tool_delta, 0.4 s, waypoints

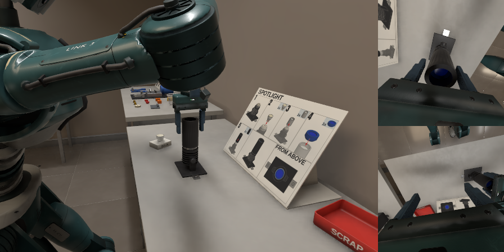R -7 88 577, 0 100 0, -33 0 94, 110. L 4 265 808, 0 100 1, -94 0 -33, 73. Base. Camera 419, 0 30 95, 100 0 0

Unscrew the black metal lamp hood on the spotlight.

L499500500500500500491 B500500500
